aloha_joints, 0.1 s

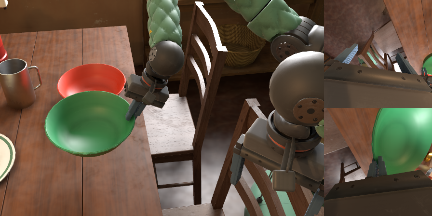R joints -10 122 8 128 84 -69 8, 619 -505 166, 31 -34 -89, 59 -66 46, 4. L joints 103 15 -71 79 -81 114 -112, 802 -61 370, 0 0 -100, 0 -100 0, 110. Torso joints 454. Camera 1177 -11 833, -62 -43 -65, -58 81 1
[1.799, 0.262, -1.239, 1.373, -1.422, 1.988, -1.962, 1.00, -0.175, 2.132, 0.143, 2.237, 1.464, -1.212, 0.136, 0.04, 0.454]

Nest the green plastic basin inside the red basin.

[1.800, 0.262, -1.239, 1.374, -1.422, 1.988, -1.962, 1.00, -0.127, 2.108, 0.104, 2.250, 1.452, -1.224, 0.119, 0.00, 0.455]
